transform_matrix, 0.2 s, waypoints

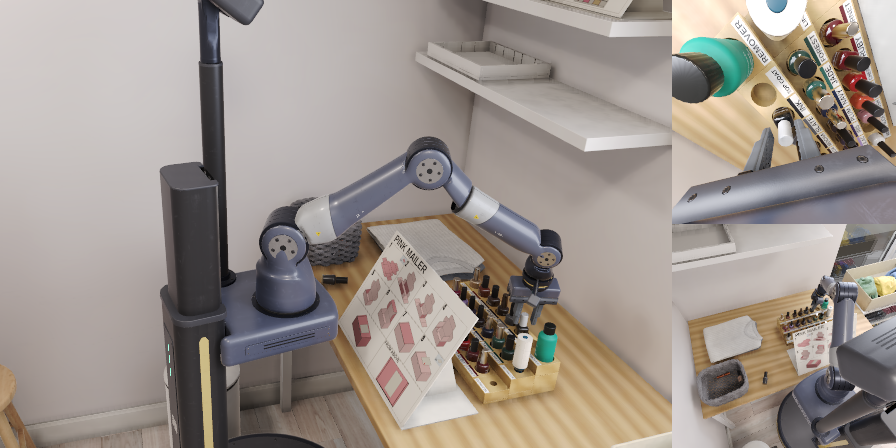R 586 -261 127, 10 18 -98, -88 47 0, 32. Base. Camera -482 -1271 1034, 42 80 -44, 89 -45 4
matrix: -0.464 -0.881 0.096 0.586 -0.862 0.474 0.182 -0.261 -0.206 0.001 -0.979 0.127; gripper: 0.032
base: 0.000 0.000 0.000

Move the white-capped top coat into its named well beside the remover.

matrix: -0.464 -0.881 0.097 0.586 -0.862 0.474 0.182 -0.261 -0.206 0.001 -0.979 0.125; gripper: 0.033
